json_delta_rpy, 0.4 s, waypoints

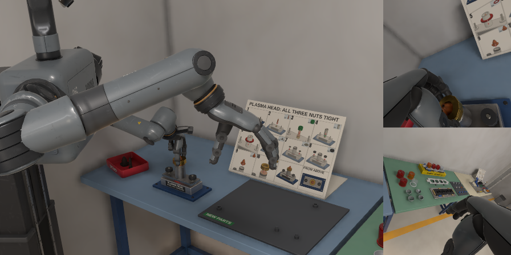R 543 -269 439, 0 0 -100, 100 0 0, 96, tips 17 -13 122, 29 106 123, 6 107 125, -18 107 121. L 304 430 120, 1 -1 -100, -8 -100 0, 43, tips 17 -15 124, 26 -75 125, 6 -75 125, -13 -42 57. Camera 550 -1168 853, -11 93 -35, 99 10 -7

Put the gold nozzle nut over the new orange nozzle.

{"right": {"position": {"x": -0.1, "y": -0.3, "z": 0.0}, "rotation": {"roll": 0.0, "pitch": 0.0, "yaw": 0.1}}, "left": {"position": {"x": 1.1, "y": 1.7, "z": -6.0}, "rotation": {"roll": 0.5, "pitch": 0.0, "yaw": -0.6}, "grip": 0.30, "thumb": {"thumb_x": 2.0, "thumb_y": -20.1, "thumb_z": -3.2}, "index": {"index_x": -0.9, "index_y": 9.7, "index_z": -1.1}, "middle": {"middle_x": 0.0, "middle_y": 11.1, "middle_z": -3.1}, "ring": {"ring_x": 0.2, "ring_y": 0.8, "ring_z": 0.5}}}
